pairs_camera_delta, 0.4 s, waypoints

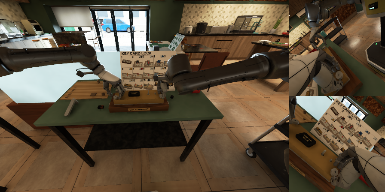R 102 -11 571, 1 79 61, -13 -60 79, 35, tips 14 25 134, 26 75 136, 7 76 135, -11 44 67. L -171 -2 562, -1 79 61, -99 -8 8, 35, tips 14 -26 134, 26 -76 135, 7 -77 135, -11 -44 67. Base. Camera 442, 0 -79 -62

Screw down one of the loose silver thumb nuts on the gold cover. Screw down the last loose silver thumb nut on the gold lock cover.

R: position x=+1 y=+0 z=+0 rotation rx=+0.0 ry=-32.1 rz=-24.1 grip=-1 thumb thumb_x=+0 thumb_y=+1 thumb_z=+0 index index_x=+0 index_y=+1 index_z=+0 middle middle_x=+0 middle_y=+0 middle_z=+0 ring ring_x=+0 ring_y=+0 ring_z=+4 | L: position x=-1 y=-1 z=-1 rotation rx=+0.5 ry=-32.2 rz=-25.1 grip=-2 thumb thumb_x=+0 thumb_y=-1 thumb_z=+0 index index_x=+0 index_y=+1 index_z=+0 middle middle_x=+0 middle_y=+1 middle_z=+0 ring ring_x=+0 ring_y=+0 ring_z=+4 | base forward=+0 left=+0 turn_left=+0.0
